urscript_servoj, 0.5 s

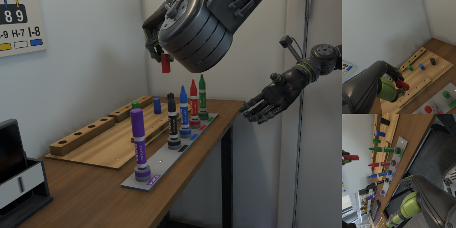R joints -22 11 -36 111 49 -38 77, 233 114 843, -6 100 8, 61 10 -79, 96, tips 15 -12 123, 21 106 124, 4 106 125, -13 107 122, -28 104 102. L joints 26 38 -34 125 18 -98 55, 450 212 937, 1 0 -100, -97 -23 -1, 14, tips 15 -30 124, 24 -59 126, 6 -60 125, -10 -42 56, -22 -42 51. Torso joints 476. Camera -161 775 1045, 70 -65 -30, -70 -71 -6
servoj([-0.3862, 0.1896, -0.6206, 1.9375, 0.8484, -0.6600, 1.3397]) # right
rq_move(0) # right
set_thumb([0.015, -0.012, 0.123]) # right
set_index([0.021, 0.106, 0.124]) # right
set_middle([0.004, 0.106, 0.125]) # right
set_ring([-0.013, 0.107, 0.122]) # right
set_little([-0.028, 0.104, 0.102]) # right
servoj([0.4553, 0.6587, -0.5870, 2.1753, 0.3152, -1.7060, 0.9639]) # left
rq_move(218) # left
set_thumb([0.015, -0.030, 0.124]) # left
set_index([0.024, -0.059, 0.126]) # left
set_middle([0.006, -0.060, 0.125]) # left
set_ring([-0.010, -0.042, 0.056]) # left
set_little([-0.022, -0.042, 0.051]) # left
set_torso([0.476])

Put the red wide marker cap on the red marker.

servoj([-0.3865, 0.1894, -0.6204, 1.9378, 0.8476, -0.6604, 1.3403]) # right
servoj([0.3797, 0.6298, -0.6521, 2.3454, 0.2208, -1.8297, 1.0509]) # left
rq_move(255) # left
set_thumb([0.016, -0.047, 0.119]) # left
set_index([0.022, -0.050, 0.123]) # left
set_middle([0.006, -0.051, 0.122]) # left
